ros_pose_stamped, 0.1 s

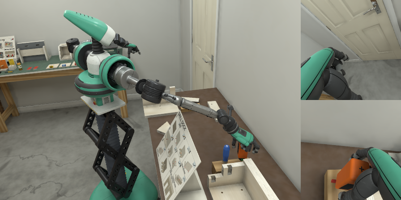R 332 -803 168, 15 9 -98, 49 -87 0, 75, tips 15 2 124, 24 92 126, 7 92 125, -10 40 66, -21 39 59. L 448 355 338, 17 2 -98, -98 -9 -17, 71, tips 15 12 123, 15 -104 124, 7 -44 74, -10 -40 66, -21 -39 59. Base. Camera -518 -1338 971, 47 74 -48, 82 -57 -8
right_pose: {position: {x: 0.3325, y: -0.8033, z: 0.1681}, orientation: {x: -0.963, y: -0.254, z: -0.084, w: 0.023}}
right_gripper: {position: 0.0751}
right_thumb: {thumb_x: 0.0145, thumb_y: 0.0018, thumb_z: 0.1243}
right_index: {index_x: 0.0238, index_y: 0.0920, index_z: 0.1255}
right_middle: {middle_x: 0.0068, middle_y: 0.0917, middle_z: 0.1253}
right_ring: {ring_x: -0.0101, ring_y: 0.0403, ring_z: 0.0661}
right_little: {little_x: -0.0214, little_y: 0.0386, little_z: 0.0593}
left_pose: {position: {x: 0.4477, y: 0.3550, z: 0.3382}, orientation: {x: -0.737, y: 0.670, z: -0.060, w: 0.064}}
left_gripper: {position: 0.0711}
left_thumb: {thumb_x: 0.0154, thumb_y: 0.0124, thumb_z: 0.1226}
left_index: {index_x: 0.0154, index_y: -0.1038, index_z: 0.1244}
left_middle: {middle_x: 0.0065, middle_y: -0.0436, middle_z: 0.0738}
left_ring: {ring_x: -0.0100, ring_y: -0.0398, ring_z: 0.0659}
left_little: {little_x: -0.0213, little_y: -0.0391, little_z: 0.0592}
base: {forward: 0.0000, left: 0.0000, turn_left: 0.000}

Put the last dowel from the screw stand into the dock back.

right_pose: {position: {x: 0.3325, y: -0.8034, z: 0.1897}, orientation: {x: -0.963, y: -0.254, z: -0.084, w: 0.023}}
right_gripper: {position: 0.0756}
right_thumb: {thumb_x: 0.0140, thumb_y: 0.0011, thumb_z: 0.1245}
right_index: {index_x: 0.0231, index_y: 0.0917, index_z: 0.1254}
right_middle: {middle_x: 0.0068, middle_y: 0.0918, middle_z: 0.1252}
right_ring: {ring_x: -0.0101, ring_y: 0.0403, ring_z: 0.0662}
right_little: {little_x: -0.0213, little_y: 0.0387, little_z: 0.0597}
left_pose: {position: {x: 0.4477, y: 0.3551, z: 0.3381}, orientation: {x: -0.737, y: 0.670, z: -0.060, w: 0.064}}
left_gripper: {position: 0.0709}
left_thumb: {thumb_x: 0.0153, thumb_y: 0.0124, thumb_z: 0.1226}
left_index: {index_x: 0.0154, index_y: -0.1055, index_z: 0.1236}
left_middle: {middle_x: 0.0066, middle_y: -0.0440, middle_z: 0.0731}
left_ring: {ring_x: -0.0101, ring_y: -0.0399, ring_z: 0.0655}
left_little: {little_x: -0.0210, little_y: -0.0391, little_z: 0.0591}
base: {forward: 0.0000, left: -0.0002, turn_left: 0.000}
